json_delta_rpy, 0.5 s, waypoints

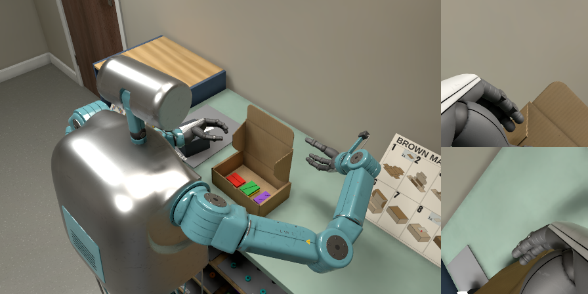R 554 -171 242, -5 100 -2, 34 0 -94, 82, tips 15 -2 124, 21 95 125, 4 95 126. L 436 114 204, 41 -91 0, -91 -41 -7, 31, tips 15 -24 125, 21 -70 125, 4 -70 125. Base. Camera -326 -693 1146, 51 54 -67, 73 -69 0

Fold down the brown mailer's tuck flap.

{"right": {"position": {"x": 2.2, "y": 39.6, "z": -3.7}, "rotation": {"roll": 0.2, "pitch": 7.8, "yaw": 0.1}, "thumb": {"thumb_x": -0.1, "thumb_y": -0.1, "thumb_z": 0.1}, "index": {"index_x": 0.0, "index_y": 0.5, "index_z": 0.0}, "middle": {"middle_x": 0.0, "middle_y": 0.2, "middle_z": 0.0}}, "left": {"position": {"x": 2.3, "y": -26.1, "z": 1.3}, "rotation": {"roll": -1.2, "pitch": 0.4, "yaw": 9.2}, "grip": 0.22, "thumb": {"thumb_x": 0.0, "thumb_y": -6.4, "thumb_z": 0.0}, "index": {"index_x": 0.0, "index_y": 5.5, "index_z": 0.0}, "middle": {"middle_x": 0.0, "middle_y": 6.5, "middle_z": 0.0}}, "base": {"forward": -0.1, "left": 0.0, "turn_left": 0.0}}
